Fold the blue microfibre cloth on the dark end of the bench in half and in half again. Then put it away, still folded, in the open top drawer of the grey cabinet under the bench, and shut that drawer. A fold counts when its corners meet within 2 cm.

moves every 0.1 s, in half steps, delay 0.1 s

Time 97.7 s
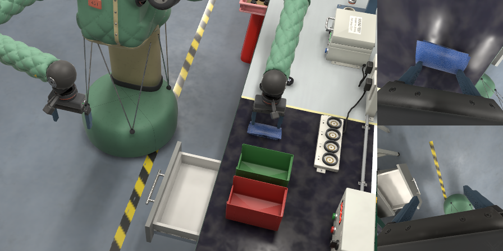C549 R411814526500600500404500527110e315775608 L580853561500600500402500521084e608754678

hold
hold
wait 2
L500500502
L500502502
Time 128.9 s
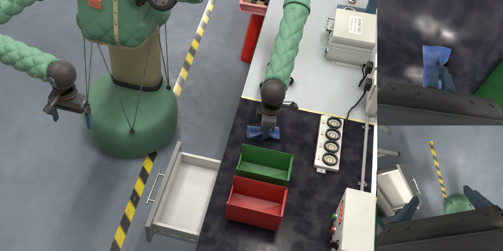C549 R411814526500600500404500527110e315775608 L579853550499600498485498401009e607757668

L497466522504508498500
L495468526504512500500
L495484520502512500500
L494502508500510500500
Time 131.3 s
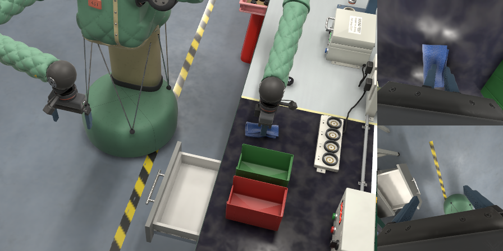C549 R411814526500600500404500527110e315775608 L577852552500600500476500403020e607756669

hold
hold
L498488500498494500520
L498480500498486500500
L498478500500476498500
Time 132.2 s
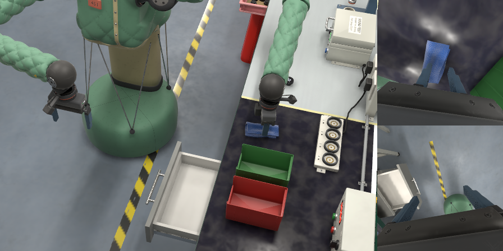C549 R411814526500600500404500527110e315775607 L577848551500600500502500400040e606753669

L500494502498464500500
L500492500498462500500
L500492500500462500500
L500494502500464500500e497504482
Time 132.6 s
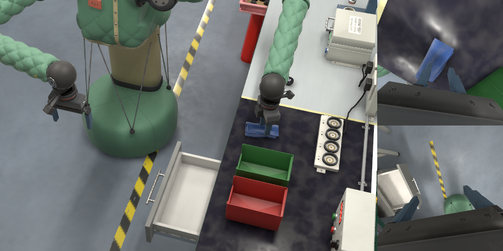C549 R411814526500600500404500527110e315775608 L578848551500600500529500404040e605752669

L500494502500464500500
L500492502498464500500
L500492500498464500500
L500494502500468500500
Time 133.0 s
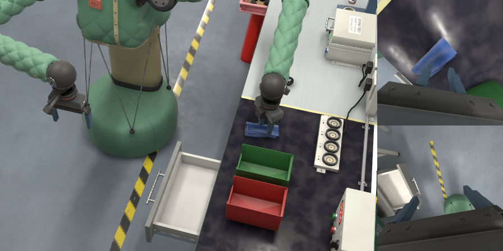C549 R411814526500600500404500527110e315775608 L578847551500600499553499415040e604749668

L498496502500472500500
L500496502500480500500
L500494502500488500500
L500494502500494500500
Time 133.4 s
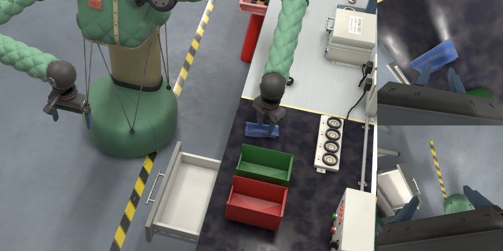C549 R411814526500600500404500527110e315775608 L578847550500600500568500427040e603748668

hold
L498496502
hold
L496496502500502500484
L488500502502506502500
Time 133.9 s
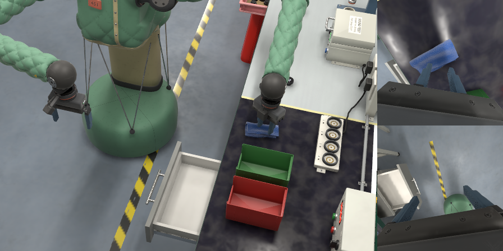C549 R411814526500600500404500527110e315775608 L578847550500600500569500428040e603748668

L476504499506510506500
L466506499510516508500
L464510499512518508500
L472514499508514506500
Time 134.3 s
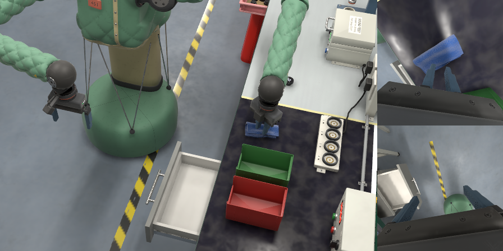C549 R411814526500600500404500527110e315775608 L573848550496600505562507422024e605754664

L484518502504508504500
L492510504
hold
hold
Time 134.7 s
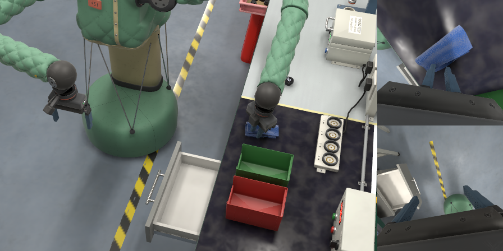C549 R411814526500600500404500527110e315775608 L570852550494599509558511419024e605757662

L500496502
hold
hold
hold
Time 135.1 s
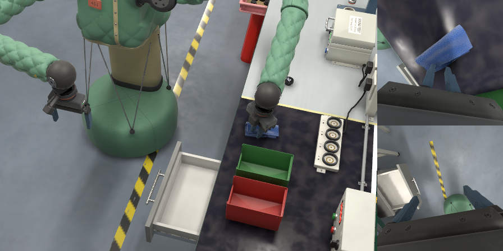C549 R411814526500600500404500527110e315775608 L570852549494599509558511419024e605757662

hold
hold
L498496502
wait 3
L500500504
L500508504
L498512504
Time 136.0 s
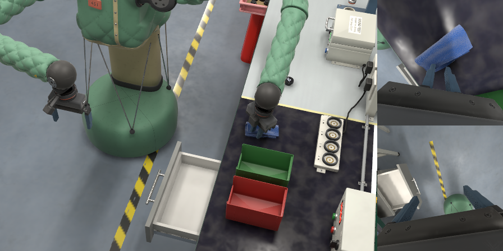C549 R411814526500600500404500527110e315775608 L570853550494599509558511419024e605758662

L498508504
L498502504
L498500504
hold
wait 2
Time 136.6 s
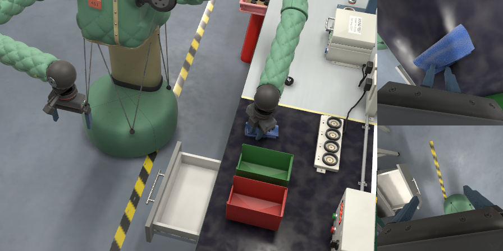C549 R411814526500600500404500527110e315775608 L570855550494599509558511419024e606758661

L500500504
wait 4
L498500504500500500514
hold
hold
hold
